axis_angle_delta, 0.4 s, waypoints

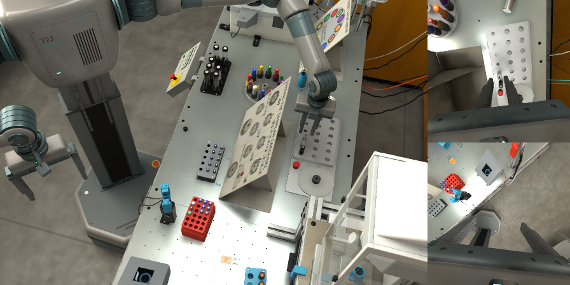R 493 -170 1304, 0 0 -100, 0 -100 0, 128. L 494 666 1024, -1 -1 -100, 67 74 -1, 30. Base. Camera 1128 -26 2254, -50 24 -83, 44 90 0

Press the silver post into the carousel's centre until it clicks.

right position: 0.0 0.0 0.0; rotation: 0.73 -0.66 -0.18 0.1
left position: 0.2 -0.1 -2.3; rotation: 0.66 -0.75 0.02 0.3
base: 0.0 0.0 0.0
